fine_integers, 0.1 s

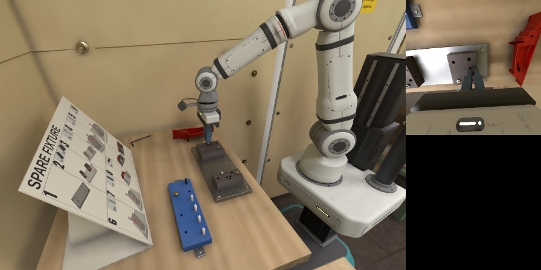R 429 -233 69, 0 0 -100, -16 -99 0, 5. Camera 722 318 473, -38 -76 -53, -89 46 -2
42921,-23328,6878,-31295,2462,57,532

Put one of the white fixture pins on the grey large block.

42928,-23328,6359,-31295,2464,49,49
